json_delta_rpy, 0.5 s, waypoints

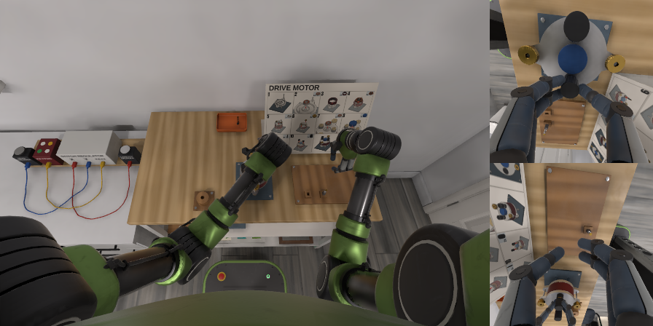R 477 -313 1042, 0 0 -100, -98 -22 0, 20, tips 0 -19 145, 12 18 146, -12 18 147. L 490 -77 993, -1 0 -100, 100 2 -1, 18, tips 0 18 145, 12 -17 147, -12 -17 146. Base. Head 0 62. Camera 98 -1 1755, 47 0 -88, 0 -100 0

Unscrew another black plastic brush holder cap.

{"right": {"position": {"x": 0.0, "y": 0.0, "z": -0.1}, "thumb": {"thumb_x": 0.0, "thumb_y": -0.1, "thumb_z": 0.0}, "index": {"index_x": 0.0, "index_y": -0.5, "index_z": -0.4}, "middle": {"middle_x": 0.0, "middle_y": 0.5, "middle_z": 0.0}}, "left": {"position": {"x": 0.1, "y": -0.5, "z": 0.4}, "rotation": {"roll": 0.0, "pitch": 0.1, "yaw": 25.1}, "grip": 0.02, "thumb": {"thumb_x": 0.0, "thumb_y": -9.7, "thumb_z": -3.6}, "index": {"index_x": 0.0, "index_y": 9.3, "index_z": -2.7}, "middle": {"middle_x": 0.0, "middle_y": 7.7, "middle_z": -2.5}}, "base": {"forward": -0.1, "left": 0.1, "turn_left": 0.0}}
